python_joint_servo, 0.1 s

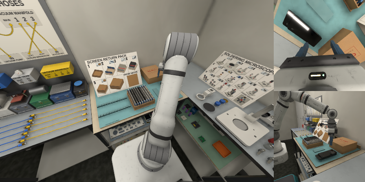R joints 38 29 91 0 60 4, 506 -350 111, 1 0 -100, 68 74 1, 78. Torso joints 380. Base. Head -23 46. Camera -3 119 612, 64 -27 -72, -39 -92 0
arm.servo_j([0.668, 0.500, 1.585, 0.007, 1.053, 0.071])
arm.gripper.move(0.078)
torso.move(0.380)
base.move(0.000, 0.000, 0.000)
head.move(-0.399, 0.809)

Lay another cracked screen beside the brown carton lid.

arm.servo_j([0.691, 0.488, 1.606, 0.005, 1.049, -0.126])
